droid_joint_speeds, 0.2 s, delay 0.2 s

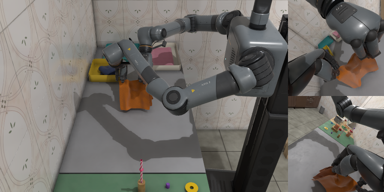R joints 48 58 -45 120 93 -67 -28, 484 -57 1001, 0 0 -100, 0 100 0, 0, tips 15 39 124, 24 51 125, 6 52 125, -13 47 121. L joints 59 20 -39 78 77 -79 -37, 604 -59 998, -1 0 -100, 0 100 0, 0, tips 17 -42 121, 24 -56 124, 6 -57 124, -13 -52 121. Torso joints 692. Base. Camera 380 1099 1734, 8 -81 -58, -99 -10 0

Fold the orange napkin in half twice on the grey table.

[0.00, 0.01, 0.01, 0.00, 0.01, 0.00, -0.01, 1.00, 0.000, 0.000, 0.000, 0.000, 0.000, 0.000, 0.000, 0.000, 0.000, 0.000, 0.000, 0.000, 0.00, 0.00, 0.00, 0.00, 0.00, 0.00, 0.00, 1.00, 0.000, 0.000, 0.000, 0.000, 0.000, 0.000, 0.000, 0.000, 0.000, 0.000, 0.000, 0.000, 0.000, 0.000, 0.000, 0.00]
